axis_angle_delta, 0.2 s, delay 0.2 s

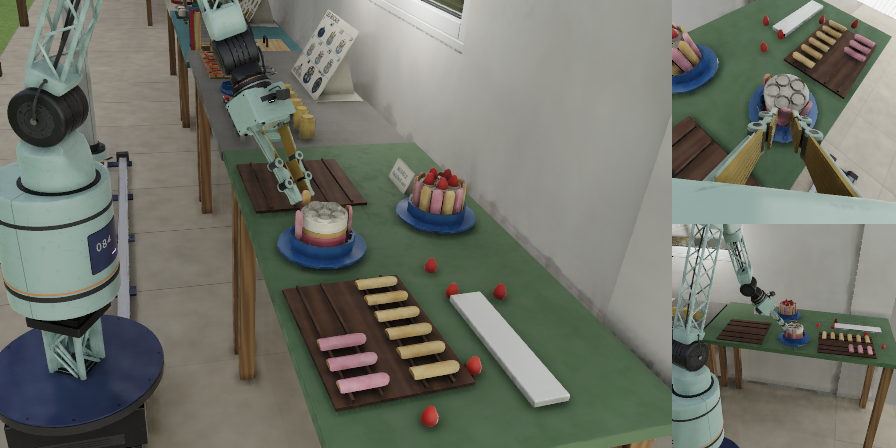R 658 -22 115, 55 -28 -79, -45 -89 0, 25. Base. Camera 1003 -1291 743, -17 86 -47, 97 23 7

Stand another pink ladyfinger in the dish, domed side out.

position: 0.0 -0.1 -1.1; rotation: 0.56 -0.46 0.70 0.1; gripper: 2.3
